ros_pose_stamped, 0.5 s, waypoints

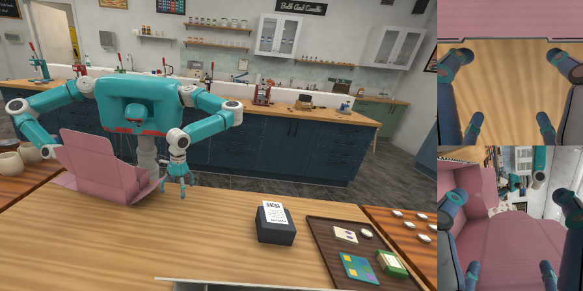R 370 -109 934, 24 97 9, 72 -24 65, 119, tips 0 -66 123, 66 0 123, 0 66 123, -67 0 122. L 473 295 890, 0 0 -100, -86 -51 0, 105, tips 0 59 123, 59 0 123, 0 -59 123, -59 0 123. Base. Camera 1126 427 1387, -91 2 -41, -2 100 9
right_pose: {position: {x: 0.3700, y: -0.1094, z: 0.9335}, orientation: {x: -0.351, y: -0.575, z: -0.704, w: 0.224}}
right_gripper: {position: 0.1189}
right_thumb: {thumb_x: 0.0000, thumb_y: -0.0663, thumb_z: 0.1231}
right_index: {index_x: 0.0665, index_y: 0.0000, index_z: 0.1234}
right_middle: {middle_x: 0.0000, middle_y: 0.0660, middle_z: 0.1233}
right_ring: {ring_x: -0.0666, ring_y: 0.0000, ring_z: 0.1224}
left_pose: {position: {x: 0.4732, y: 0.2954, z: 0.8896}, orientation: {x: 0.868, y: -0.496, z: 0.000, w: 0.001}}
left_gripper: {position: 0.1048}
left_thumb: {thumb_x: 0.0000, thumb_y: 0.0593, thumb_z: 0.1230}
left_index: {index_x: 0.0592, index_y: 0.0000, index_z: 0.1230}
left_middle: {middle_x: 0.0000, middle_y: -0.0588, middle_z: 0.1232}
left_ring: {ring_x: -0.0587, ring_y: 0.0000, ring_z: 0.1234}
base: {forward: 0.0000, left: 0.0000, turn_left: 0.000}

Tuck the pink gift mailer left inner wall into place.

right_pose: {position: {x: 0.3676, y: -0.1080, z: 0.9276}, orientation: {x: -0.339, y: -0.584, z: -0.707, w: 0.209}}
right_gripper: {position: 0.1187}
right_thumb: {thumb_x: 0.0000, thumb_y: -0.0662, thumb_z: 0.1231}
right_index: {index_x: 0.0664, index_y: 0.0000, index_z: 0.1235}
right_middle: {middle_x: 0.0000, middle_y: 0.0661, middle_z: 0.1234}
right_ring: {ring_x: -0.0698, ring_y: 0.0000, ring_z: 0.1219}
left_thumb: {thumb_x: 0.0000, thumb_y: 0.0595, thumb_z: 0.1230}
left_index: {index_x: 0.0596, index_y: 0.0000, index_z: 0.1229}
left_middle: {middle_x: 0.0000, middle_y: -0.0590, middle_z: 0.1236}
left_ring: {ring_x: -0.0591, ring_y: 0.0000, ring_z: 0.1233}
